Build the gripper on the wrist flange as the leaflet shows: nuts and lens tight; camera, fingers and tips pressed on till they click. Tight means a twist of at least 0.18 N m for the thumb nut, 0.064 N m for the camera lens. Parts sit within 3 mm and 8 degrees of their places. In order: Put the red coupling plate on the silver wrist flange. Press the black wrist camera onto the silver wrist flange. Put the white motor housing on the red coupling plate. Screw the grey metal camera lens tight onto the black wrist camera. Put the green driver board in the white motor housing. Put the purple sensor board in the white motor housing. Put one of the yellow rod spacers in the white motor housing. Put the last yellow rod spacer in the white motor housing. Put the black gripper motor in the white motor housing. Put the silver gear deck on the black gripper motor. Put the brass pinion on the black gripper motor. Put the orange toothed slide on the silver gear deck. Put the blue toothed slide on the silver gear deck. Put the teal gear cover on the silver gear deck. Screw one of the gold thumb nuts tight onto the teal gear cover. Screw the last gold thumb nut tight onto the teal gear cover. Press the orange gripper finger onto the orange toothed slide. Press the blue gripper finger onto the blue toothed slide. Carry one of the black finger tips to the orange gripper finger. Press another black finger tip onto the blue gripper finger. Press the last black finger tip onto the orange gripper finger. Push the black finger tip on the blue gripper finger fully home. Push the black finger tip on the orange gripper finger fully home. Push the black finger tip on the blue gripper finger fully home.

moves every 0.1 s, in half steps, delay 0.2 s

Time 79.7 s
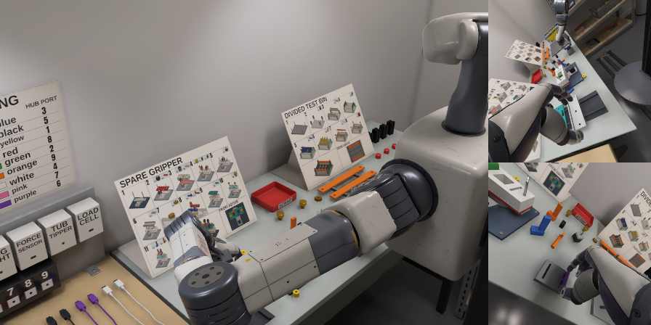C530 R596752582500600500431500572021t515521624i515570626m506544574r490540566l478539560e696690566 L492722498500600500434500425065t515493625i524413626m507414626r490460566l479461559e492650406

R500490500i502484496m500500497r500500497
R500480500t501517496i502484496m500500497r500500497l501501497
R500470500m500500497
R496466500500496500500i502483496m500500497r500500497e501484520
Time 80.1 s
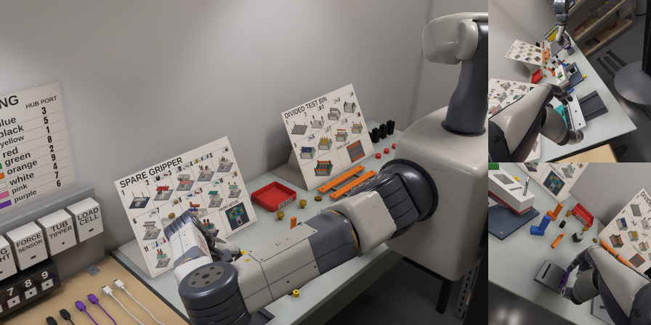C530 R596751582500600500431500572018t515523624i515568625m506544571r490540563l479539557e696690566 L492722498500600500434500425065t515493625i524413626m507414626r490460566l479461559e492650406

R486466496500480500500m500500497r500500497l500500498
R474470491500460500500
R462476487500438500500m500500497r500501497l500500498
R452476486500424500500
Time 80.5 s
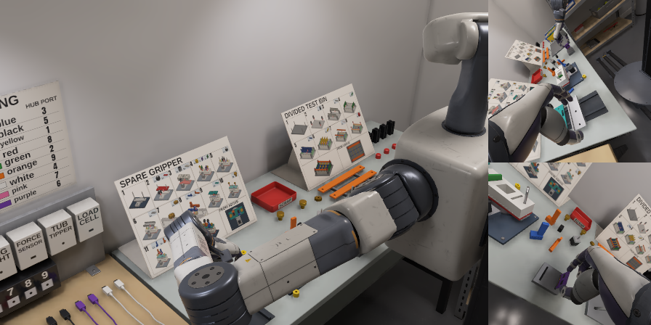C530 R595745582500600500428500569018t515523624i515568625m507544567r490540560l479540554e696687569 L492722497500600500434500425065t515493625i524413626m507414626r490460566l479461559e492650406

R446476484500418500500
R444474484498416500500m500501498r499501499l500501499
R447476482498414500500
R446474484498414502500
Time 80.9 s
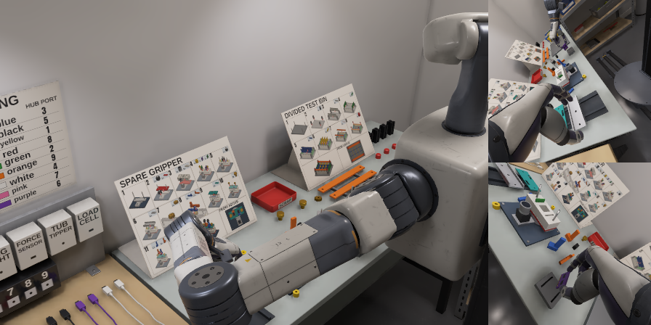C530 R587741579501600501405500531018t515523624i515568625m507544565r491541557l479540552e692681580 L492722498500600500434500425065t515493625i524413626m507414626r490460566l479461559e492650406

R444474484498414502500r500501499l500501499
R445474482498414500500
R443474482498412500500
R445476482498414500500
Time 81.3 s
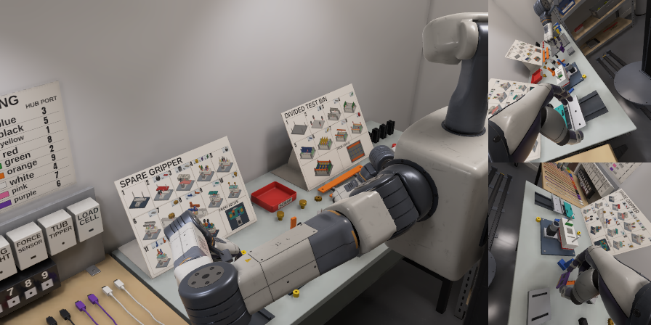C530 R577736576500600501403500476019t515523624i515568625m507545563r490542556l478541551e681677590 L492722498500600500434500425065t515493625i524413626m507414626r490460566l479461559e492650406

R445474482498414500500
R445476480498414500500
R445474482500414500500
R445476482500414500500
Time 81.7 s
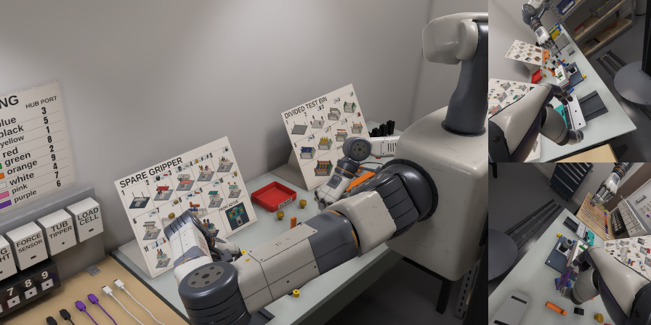C530 R567732573500600500431500428019t515523624i515568625m507545563r490542556l478542551e662679596 L492722498500600500434500425065t515493625i524413626m507414626r490460566l479461559e492650406

R447474482500414500500
R447476482500414500500
R447476482500416500500
R445476482500416500500
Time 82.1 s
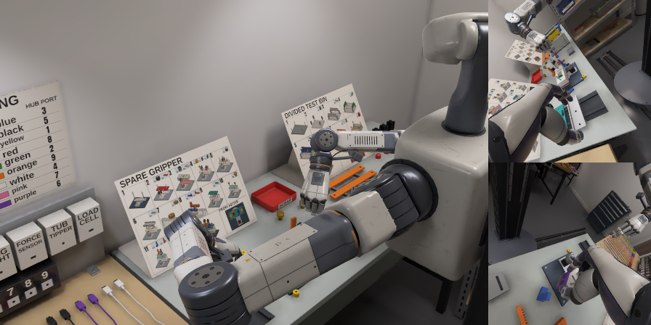C530 R557727570500600500480500402019t515523624i515568625m507545563r490542556l478542551e638679597 L492722498500600500434500425065t515493625i524413626m507414626r490460566l479461559e492650406

R447484482500416498500e373462470
R449498482502418498500e381446470
R456530487502434500500e403452469
R466556491500448500500e423474463
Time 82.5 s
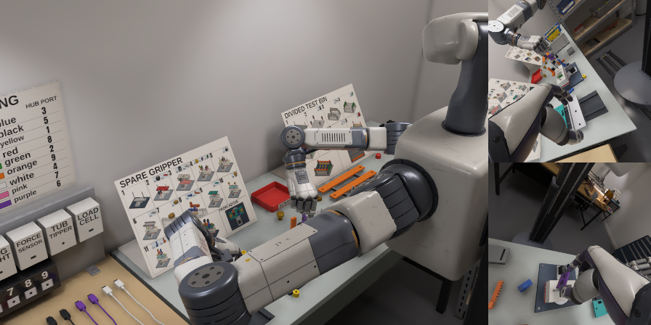C530 R546723566500600499535500406019t515523624i515568625m507545563r490542556l478542551e614675593 L492722498500600500434500425065t515493625i524413626m507414626r490460566l479461559e492650406

R480564495500468500500e451498466
R490552498500480500500
R494530500 L500498500
R498516500
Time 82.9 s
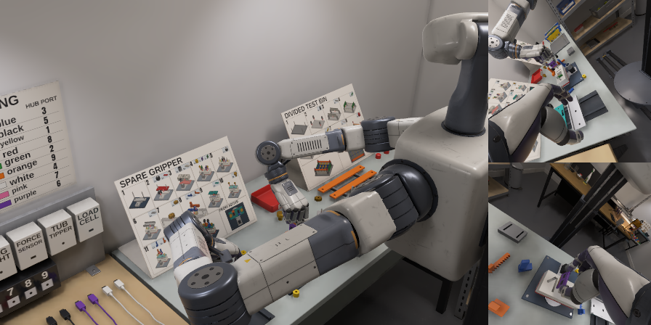C530 R540731564501600500567499425019t515523624i515568625m507545563r490542556l478542551e598669587 L492722497500600500434500425065t515493625i524413626m507414626r490460566l479461559e492651406

hold
hold
hold
hold
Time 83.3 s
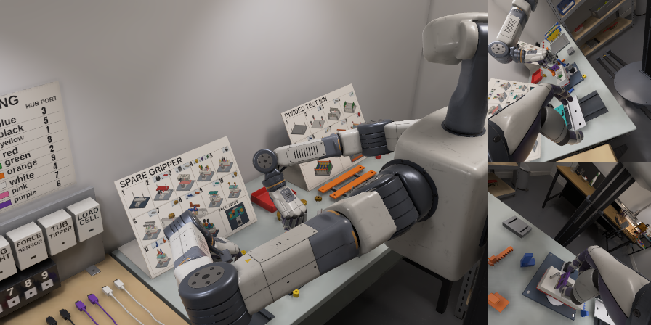C530 R539735564500600500569500428019t515523624i515568625m507545563r490542556l478542551e596670585 L492722497500600500434500425065t515493625i524413626m507414626r490460566l479461559e492651406

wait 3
R500504500500498500500
R500508498
R500512498
R500510500
R500510500500500498500
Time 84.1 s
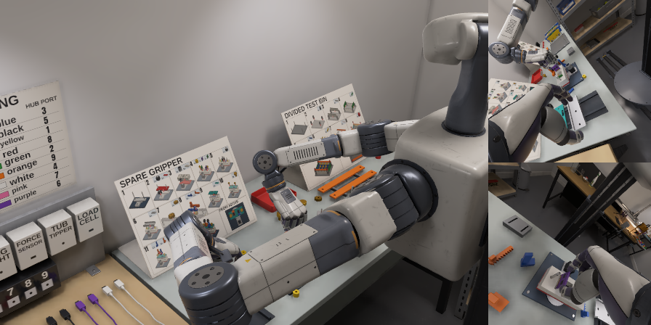C530 R539736564500600500570500428019t515523624i515568625m507545563r490542556l478542551e596670585 L492722497500600500434500425065t515493625i524413626m507414626r490460566l479461559e492651406

R500508500
R500506500
hold
hold
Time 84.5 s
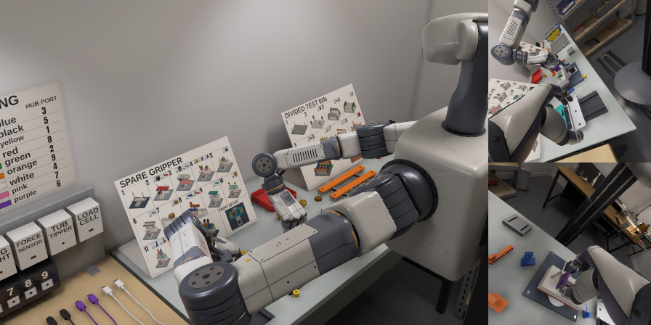C530 R539738564501600500570499428019t515523624i515568625m507545563r490542556l478542551e595671584 L492722497500600500434500425065t515493625i524413626m507414626r490460566l479461559e492651406

R500508500
R500514500
R500518500
R500518500
R500518500
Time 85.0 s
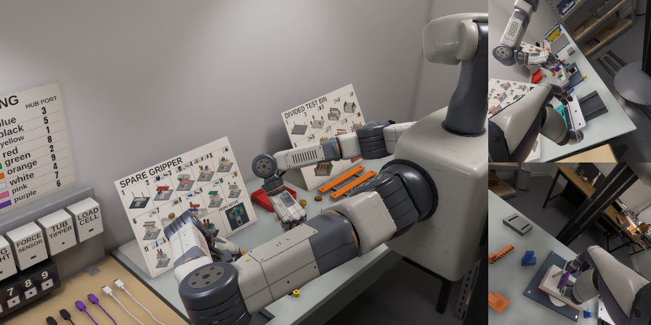C530 R539739564501600500570499428019t515523624i515568625m507545563r490542556l478542551e595672583 L492722497500600500434500425065t515493625i524413626m507414626r490460566l479461559e492651406

R500518498
R500514498
R500512500
hold
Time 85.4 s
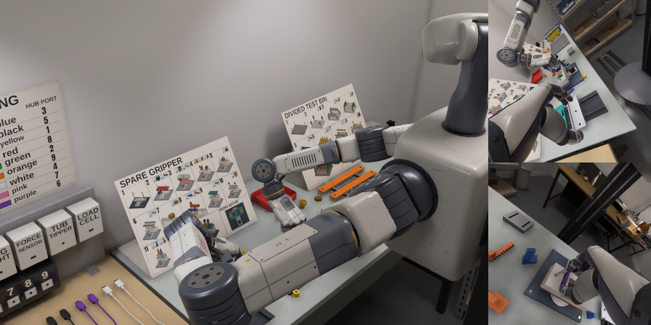C530 R539742564501600500570499428019t515523624i515568625m507545563r490542556l478542551e595673582 L492722497500600500434500425065t515493625i524413626m507414626r490460566l479461559e492651406

hold
hold
Rt500509498i502491498 L516510511500504500500t500489500i500512500m500512500
Rt500501500i500499500 L535522523500508500500
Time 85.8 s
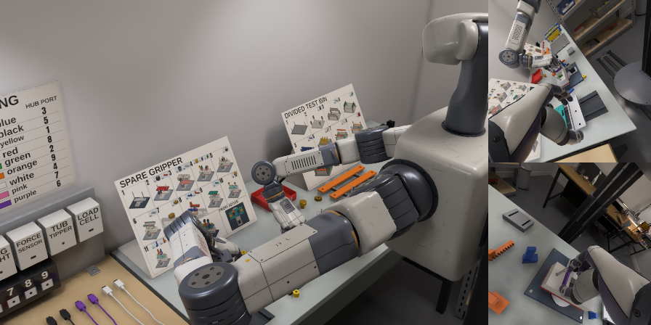C530 R539744564501600500570499428019t515523624i515568625m507545563r490542556l478542551e594674581 L492722497500600500434500425065t515493625i524413626m507414626r490460566l479461559e492651406

R500498500t500498500i500502500 L565542542500516500500t500490500i500511500m500513500
R500494500t500496500i499504500 L584556555500522500500t500491500i500506500
R500480502t500492500i500509500m500499503r500499502l500499501 L600566565500526500500t499497500i500505500
R502462502500502500500t500492500m500500506r500497503l500498505 L604568567500528500500t499497500e489564582
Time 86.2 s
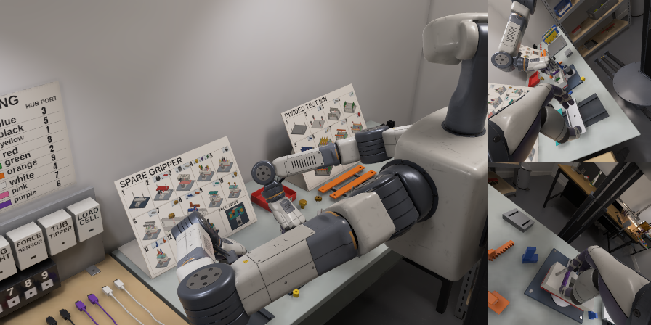C530 R539744564501600500570499428021t515521624i515570626m507545563r490542556l478542551e594674581 L498725501500600500431500428043t516483625i524425626m507426626r490460566l479461559e491654410

R512446508500510500500t500497500m500500506r500498506l500499504 L606568569502528500500t500498499i499503499m500502499
R530440515500522500500i500501500m500500506l501498504 L606568567502528500500t501491498i499505499m500505498r500500498l500500499
R559450536500548500500m500499505r500500503l501499504e598494571 L606568565500526500500t500498500i499500500m500501500r500500501l501500500
R586464551500570502500m500499504r500500502l501499504e641498583 L600562563500526502500i500498500m500499500r500500501
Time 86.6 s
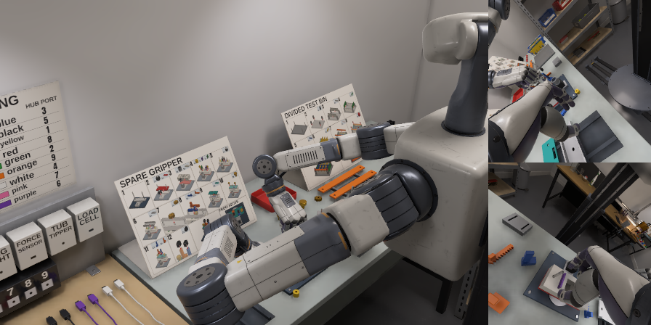C530 R539738564501600500568499427033t515514624i515578626m507544568r490540559l478540554e596672584 L517738513500600500419500442034t515479625i524430625m507429626r490460566l479461559e489667425

R606476563498586500500r500500502e676500580 L580550553500520502500l500500501
R612478566498590500500m500500502r500500502 L559536538502514500500
R612480564498592500500r500500502l500500501 L529522519
R608480562500592500500r500500502 L512512504
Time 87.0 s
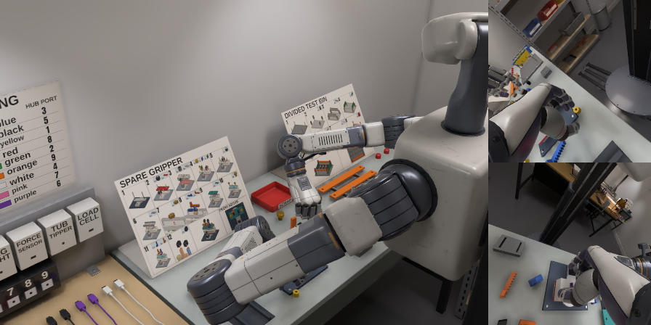C530 R553730573500600500535500406031t515515624i515578626m507543573r490540563l479539558e620671598 L536750525500600500410500456031t515476625i523430625m507430625r490460566l479461559e492679442

R608480562500590500500 L500504498500502500500
R608480564500590500500
R608482564500588500500e671436480
R600482559500584500500
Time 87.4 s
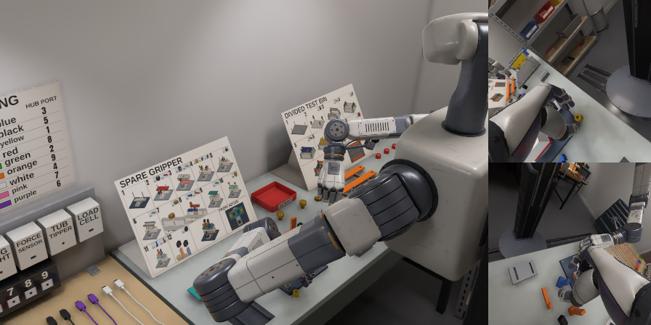C530 R574726585500600500476500403031t515515624i515578626m507543575r490540565l479539559e656668603 L539753527500600500409500459032t515477625i523429625m507430625r490460566l478461560e494682446

R579486547500566502500 L500500500
R555490534500546502500
R529494517500524500500
hold
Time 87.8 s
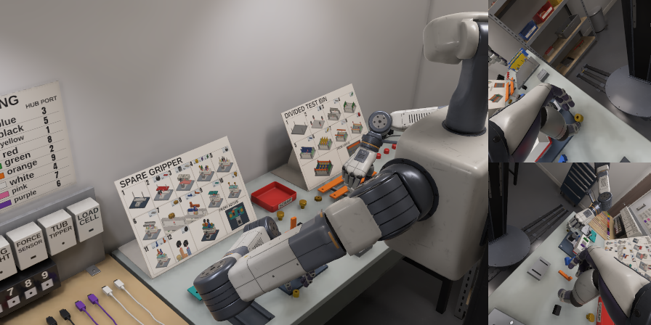C530 R593722596500600500429500429031t515515624i515578626m507543575r490540566l479539559e684656598 L540753528500600500409500459032t515477625i523429625m507430625r490460566l478461560e494682446

R500500502
hold
hold
hold
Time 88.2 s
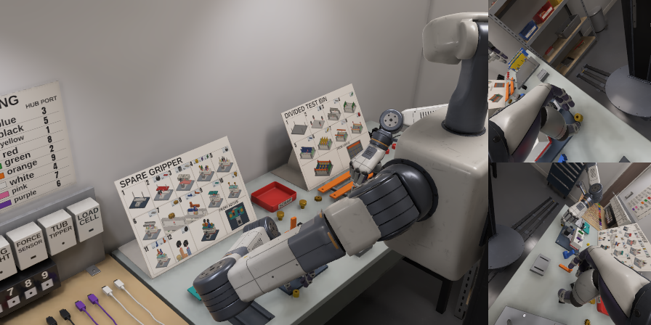C530 R597722598500600500422500437031t515515624i515578626m507543575r490540566l479539559e689652596 L539753527500600500409500459032t515477625i523429625m507430625r490460566l478461560e494682446

L500510500
L500522500
L502532500
L500530500
L500524500
